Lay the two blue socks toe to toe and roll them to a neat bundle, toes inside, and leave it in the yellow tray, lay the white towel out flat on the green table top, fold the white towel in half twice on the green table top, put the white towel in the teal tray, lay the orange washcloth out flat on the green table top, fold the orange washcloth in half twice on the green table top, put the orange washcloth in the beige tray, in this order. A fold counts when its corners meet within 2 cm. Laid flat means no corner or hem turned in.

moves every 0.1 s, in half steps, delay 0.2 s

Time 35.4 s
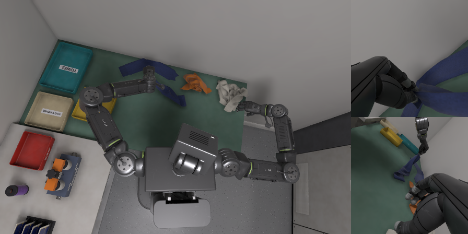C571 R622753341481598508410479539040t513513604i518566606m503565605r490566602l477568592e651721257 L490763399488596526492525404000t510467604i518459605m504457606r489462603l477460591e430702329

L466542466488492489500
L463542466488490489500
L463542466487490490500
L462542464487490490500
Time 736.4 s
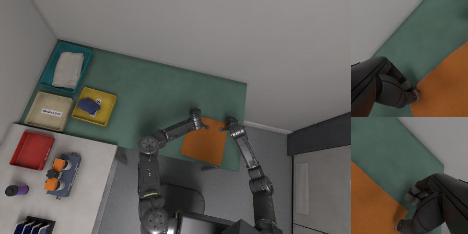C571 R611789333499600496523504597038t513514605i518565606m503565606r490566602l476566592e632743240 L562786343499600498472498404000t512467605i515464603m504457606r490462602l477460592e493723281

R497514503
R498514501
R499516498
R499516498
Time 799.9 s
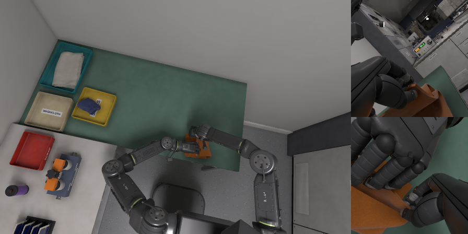C571 R562777311552585511415549518000t514534603i517547606m504543604r489540603l477540592e608687265 L559777287561579494422562509000t512462602i519450606m504453605r489457603l476455592e455735255

hold
hold
hold
R503500497 L503498497
R506500498
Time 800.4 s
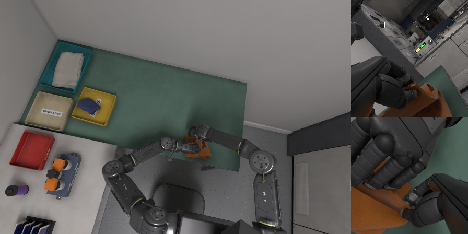C571 R562778311552585512415549518000t514534603i517547606m504543604r489540603l477540592e608688265 L559777286562578495422562508000t512462602i519450606m504453605r489457603l476455592e455736255

hold
hold
hold
hold
R490508498500500494500e487518500 L489508499499500496500
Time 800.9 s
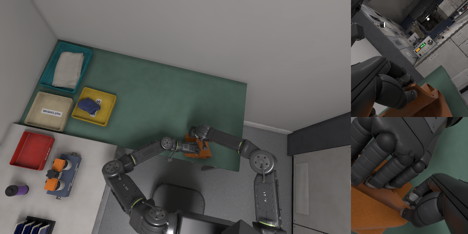C571 R563778311552585512415549518000t514534603i517547606m504543604r489540603l477540592e608688265 L559777287562578495422562508000t512462602i519450606m504453605r489457603l476455592e455736255

R479518497502500490500e473534502 L479518500499500490500
R469526498502502487500e463546503 L470528499500500487500
R467530499504502489500e460552500 L469532500498500486500e499524480
R469528500504502489500 L470530502498500486500e508534469
R472528498504504489500e458546497 L473530502498500486500
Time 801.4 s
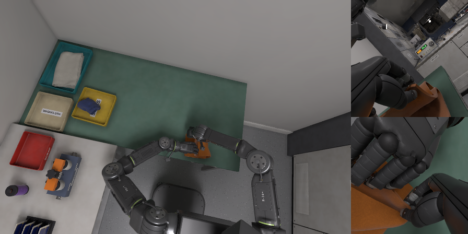C571 R560780311555583512417552518000t514534603i517547606m504543604r489540603l477540592e605691265 L557779287565576494425565508000t512462602i519450606m504453605r489457603l476455592e455738252

R475526498504502489500 L474530501500500487500e515538466
R475522498504502489500e462544493 L474528501501500489500
R477520498502502490500 L477526501501500489500e515530474
R479518497503502492500e467540492 L480524501499500490500
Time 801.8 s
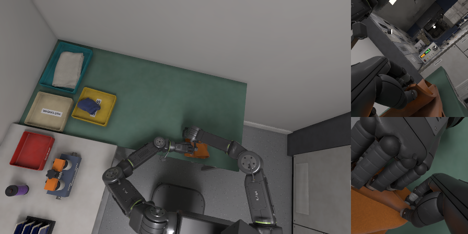C571 R555785312560579512421557521000t514534603i517547605m504543604r489540603l477540592e599698265 L552784287571570493430571508000t512462602i519450606m504453605r489457603l476455592e456743248

R482518500503502492500 L482522500499500490500e519526479
R484516500502502493500 L484520500499500490500
R490512498 L489514499
hold
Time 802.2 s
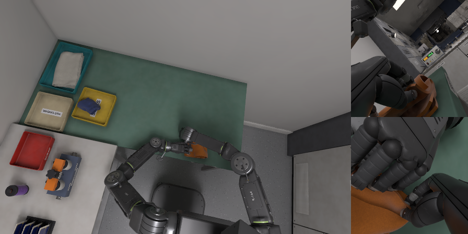C571 R552788312564575512424561522000t514534603i517547605m504543604r489540603l477540592e593704264 L548788288575566493435575508000t513462602i519450606m504452605r489457603l476455592e458748244

R499502498502500499500
hold
R500498497
hold
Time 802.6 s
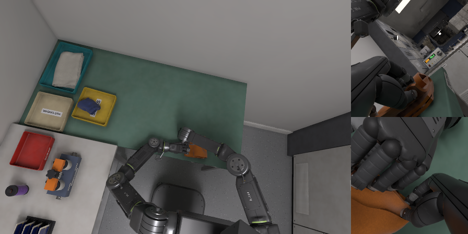C571 R550789312566574512426563523000t514534603i517547605m504543604r489540603l477540592e590707263 L547790288577563493437577507000t513462602i519450606m504452605r489457603l476455592e459750242

hold
hold
L502498499
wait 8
R506496495t501513494i500489496m500498498r500501500l500502500e508508501 L506496498t502490496i498510497m500503499r500499500l500499500
R509494495t500503498i500497498m500504500r500507500l499507501 L511494498t501500499i499503498m500498499r500494500l500494500e509508495
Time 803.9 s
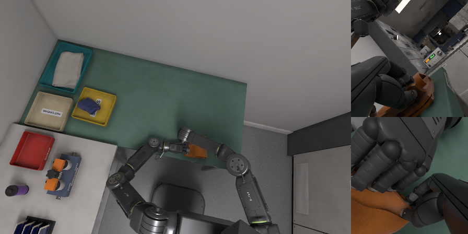C571 R550789312566574512426563523000t514534603i517547605m504543604r489540603l477540592e590707263 L547790288577564493437577507000t513462602i519450606m504452605r489457603l476455592e459750242

R509492495t499493501i500506500m500510501r500512501l499516501 L513494497t500512501i499496499m500493500r500487500l500490500
R506492495t499489501i500509500m500512501r500514501l501512500e513508500 L511496498t500516502i500493499m500491500r500490500l500489500e512514492
R499492496t499488502i500509500m500510501r500508499l501510499 L502498499t500516502i500492500m500493501r500492500l500492500
R489492496500498503500t500493501i500505500m500504500r500506499e500516497 L493498501t500508502i500496501l501495500
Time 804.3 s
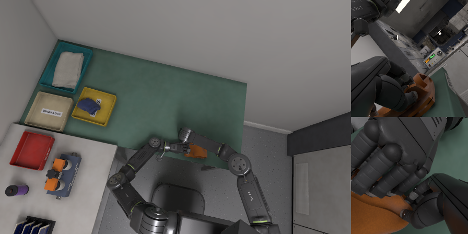C571 R551789312566574512426563523005t513532603i517550605m504549605r489548603l476551593e592707263 L548789288577564493437577507006t512468603i518449605m504448604r489449603l476448592e460750242

R480492499i500501500 L480498501t500502501
R473494499501498504500e484520493 L470498502
R470494499501500504500 L466498500l500499500
R472492498501500504500e484518493 L466496497500498500500
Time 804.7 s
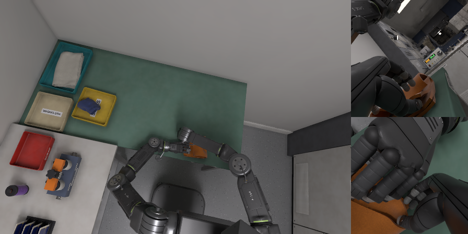C571 R549788312565575513425562522021t513523605i517556605m504556605r489556602l477557592e592708263 L547789289577564493437577507023t512478605i518443606m503443605r489443603l477442592e461751241

R480488499501500510500 L472494495500492503500
R486482499500502516500e517510501 L475488492500488506500e472492471
R492470499500502518500 L477478488500484506500
R496460498499504520500e539506503 L479470484500480506500
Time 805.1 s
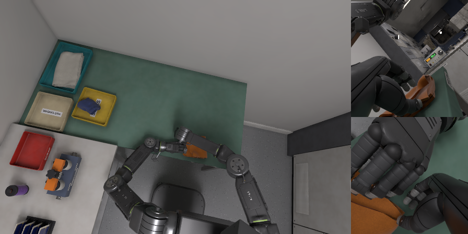C571 R545787312563577513423559522021t513522605i517556605m504556605r489556602l477558592e590711262 L541789289577564495436577506022t512478605i518443606m503443605r489443603l477441592e457750239

R496450498499504520500e545506503 L480464480500480506500
R497446500499504520500e542508503 L483462477500480506500
R500456500499502514500 L490470482
L495482488501492502500
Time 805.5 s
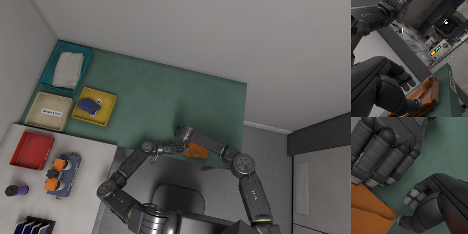C571 R543781312554583511417551524021t513522605i517556605m504556605r489556602l477558592e596711263 L538784287574567502433574499022t512478605i518443606m503443605r489443603l477441592e451747233

R502488499
hold
hold
hold
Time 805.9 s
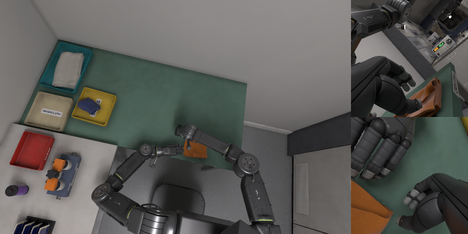C571 R543777312550586511415547524021t513522605i517556605m504556605r489556602l477558592e600711263 L536782285573568506432574496022t512478605i518443606m503443605r489443603l477441592e446744230

R510480502499502508500 L503490495497490508500t500502500i500498500m500499500r500498500l500498500
R520464504499502514500 L505480490496480517500t500504500i500496500m500496500r500496500l500496500
R529450506499504520500 L510474487494472524500
R538446504499504520500 L510472484494468524500
R544446502499504520500 L513474484494468524500
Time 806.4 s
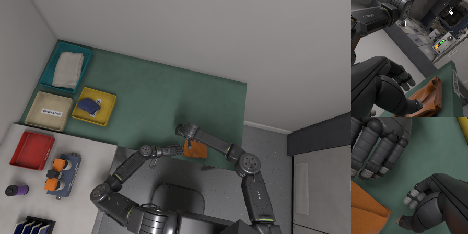C571 R543775313548587510414544524021t513522605i517556605m504556605r489556602l477558592e603710263 L537781285571570508430571492026t512480605i518441606m503442605r489442603l477439592e445742230

R547446499499504520500 L517476483494468524500
R547452496499504520500 L518478482494470521500
R544458493497504518500 L518480484494472518500
R546460492497506518500 L510488487497472515500
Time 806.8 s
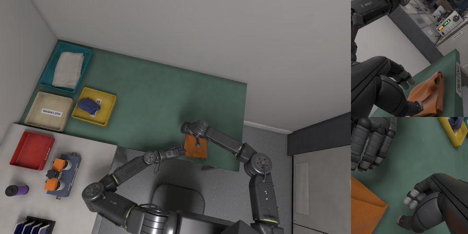C571 R549766314538592509410535526021t513522605i517556605m504556605r489556602l477558592e614708263 L538778283558580516423560477030t512482605i518439606m503439605r489439603l477437592e438732232

R553458488499510520500 L505496485499466508500
R564456482500516524500 L506504482503462503500
R577454476501518526500 L515504477504462499500
R590454473499520527500 L522504476506462495500
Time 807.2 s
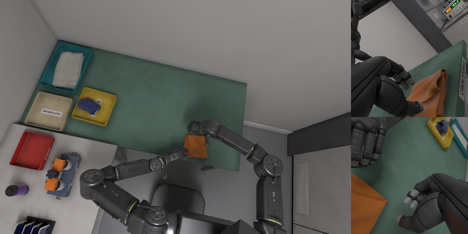C571 R556760313528596507408525529021t513522605i517556605m504556605r489556602l477558592e625707261 L541775282548585524424553463030t512482605i518439606m503439605r489439603l477437592e437719245

R599458471499520527500 L526506475506460495500
R603460467499520527500 L529508475508460493500
R605462465499520527500 L529508478508460493500
R605464463499520527500 L530508480506460492500
